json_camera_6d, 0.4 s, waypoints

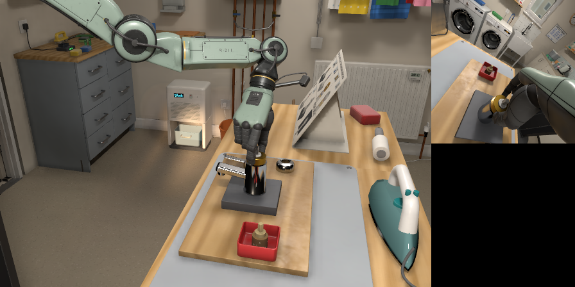R 103 27 1035, 0 91 42, -46 37 -81, 27, tips 20 25 149, 20 87 150, 8 54 75, -13 52 67. Base. Camera 607, 0 -91 -42
{"arm": {"position": [0.103, 0.027, 1.035], "rotation": [0.888, 0.191, -0.419, -0.460, 0.370, -0.807], "gripper": 0.027, "thumb": [0.020, 0.025, 0.149], "index": [0.020, 0.087, 0.150], "middle": [0.008, 0.054, 0.075], "ring": [-0.013, 0.052, 0.067]}, "base": [0.000, 0.000, 0.000]}

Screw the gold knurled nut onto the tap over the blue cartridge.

{"arm": {"position": [0.103, 0.027, 1.036], "rotation": [0.823, 0.236, -0.516, -0.567, 0.342, -0.749], "gripper": 0.011, "thumb": [0.021, 0.042, 0.145], "index": [0.022, 0.069, 0.146], "middle": [0.008, 0.053, 0.076], "ring": [-0.013, 0.052, 0.067]}, "base": [0.000, 0.000, 0.000]}
